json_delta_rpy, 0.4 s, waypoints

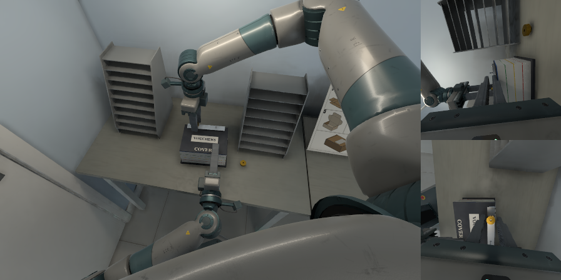R 590 -120 119, 0 0 -100, 85 -53 0, 35. L 464 -157 110, 92 -40 1, 1 -1 -100, 10. Base. Camera 122 -23 710, 53 -18 -83, -31 -95 0

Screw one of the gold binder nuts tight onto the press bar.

{"right": {"position": {"x": 0.0, "y": -0.4, "z": 0.0}, "rotation": {"roll": 0.0, "pitch": 0.1, "yaw": 0.1}, "grip": 0.19}, "left": {"position": {"x": -0.3, "y": 0.4, "z": -3.8}, "rotation": {"roll": 0.2, "pitch": 0.5, "yaw": 0.0}, "grip": 0.09}}
